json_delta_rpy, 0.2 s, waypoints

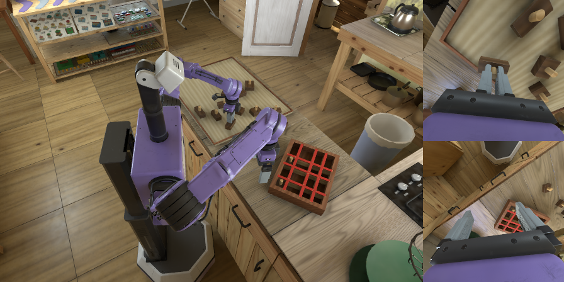R 393 -160 336, 0 0 -100, 0 100 0, 94. L 377 333 90, 0 0 -100, 53 85 0, 14. Base. Camera 180 -664 1067, 6 66 -75, 100 -10 0

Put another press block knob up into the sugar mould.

{"right": {"position": {"x": -0.4, "y": -0.3, "z": 0.1}}, "left": {"position": {"x": 9.1, "y": -15.6, "z": 50.9}, "rotation": {"roll": 0.1, "pitch": 0.2, "yaw": 0.0}, "grip": 0.09}}
